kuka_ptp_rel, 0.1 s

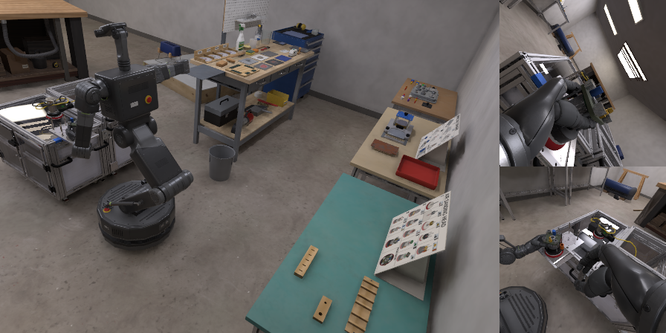R joints 70 81 -78 125 -91 38 -158, 382 -218 853, -18 39 -90, 91 42 0, 20, tips 15 29 124, 24 64 125, 6 65 125, -10 40 66, -22 39 59. L joints 8 15 -42 70 47 40 69, 475 56 675, 60 -78 19, -80 -60 4, 61, tips 17 -14 128, 27 -92 128, 3 -87 130, -13 -118 118, -29 -110 99. Torso joints 228. Base. Camera -1401 1152 1840, 37 -74 -56, -84 -53 14

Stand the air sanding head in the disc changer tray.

R: PTP_REL {A1 -0.01, A2 0.05, A3 0.00, A4 0.02, A5 0.05, A6 -0.03, A7 -0.06}
R: GRIP(20.2)
L: GRIP(92.2)
L: SET_thumb({thumb_x -0.9, thumb_y 5.5, thumb_z -2.0})
L: SET_index({index_x 0.1, index_y -2.5, index_z 0.0})
L: SET_middle({middle_x -0.8, middle_y -1.9, middle_z -0.3})
L: SET_little({little_x -1.6, little_y 0.2, little_z -0.5})
